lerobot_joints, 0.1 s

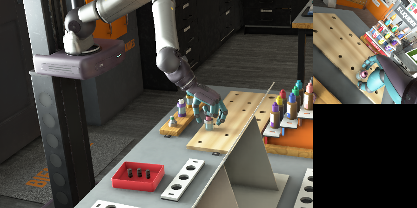R joints -12 67 -55 87 -76 -60 81, 630 -135 45, -2 2 -100, 95 31 -1, 45, tips 15 17 124, 24 77 125, 6 77 125, -10 40 66, -21 39 59. Torso joints 681. Base. Camera 1266 -1505 733, -48 79 -38, 87 49 -8
{"j1.pos": -12.5, "j2.pos": 67.2, "j3.pos": -55.0, "j4.pos": 87.0, "j5.pos": -76.4, "j6.pos": -60.0, "j7.pos": 81.1, "grip.pos": 47, "thumb_x.pos": 15.2, "thumb_y.pos": 16.9, "thumb_z.pos": 124.1, "index_x.pos": 24.2, "index_y.pos": 77.0, "index_z.pos": 125.3, "middle_x.pos": 6.2, "middle_y.pos": 76.9, "middle_z.pos": 125.2, "ring_x.pos": -9.9, "ring_y.pos": 40.5, "ring_z.pos": 65.8, "little_x.pos": -21.2, "little_y.pos": 39.3, "little_z.pos": 59.4, "t1.pos": 681.3, "forward.pos": 0.0, "left.pos": 0.0, "turn_left.pos": 0.0}

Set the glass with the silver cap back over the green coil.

{"j1.pos": -12.0, "j2.pos": 68.4, "j3.pos": -54.0, "j4.pos": 86.9, "j5.pos": -75.0, "j6.pos": -59.3, "j7.pos": 79.8, "grip.pos": 47, "thumb_x.pos": 15.3, "thumb_y.pos": 17.0, "thumb_z.pos": 124.2, "index_x.pos": 24.2, "index_y.pos": 77.0, "index_z.pos": 125.2, "middle_x.pos": 6.2, "middle_y.pos": 76.8, "middle_z.pos": 125.3, "ring_x.pos": -10.0, "ring_y.pos": 40.4, "ring_z.pos": 65.3, "little_x.pos": -20.5, "little_y.pos": 38.6, "little_z.pos": 58.7, "t1.pos": 681.3, "forward.pos": 0.1, "left.pos": 0.0, "turn_left.pos": 0.0}
